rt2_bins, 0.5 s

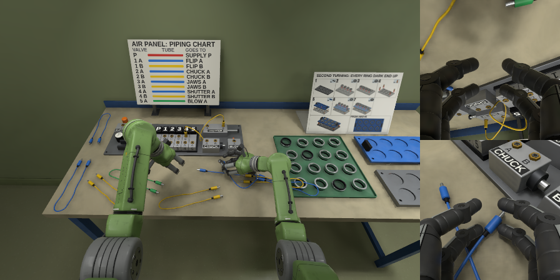R 669 -65 30, 48 69 -55, 82 -57 0, 18, tips 19 -17 146, 18 17 147, -18 17 146, -18 -17 147. L 599 143 107, 30 -21 -93, 57 82 0, 26, tips 18 21 147, 18 -21 147, -18 -21 147, -18 21 147. Base. Head 0 46. Camera 115 0 739, 70 0 -72, 0 -100 0

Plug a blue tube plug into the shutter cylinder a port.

0 133 129 138 128 129 101 211 128 126 128 128 129 128 128 128 128 128 127 128 128 128 128 128 128 128 202 128 128 128 128 128 128 128 128 128 128 128 128 128 128 128 128 128
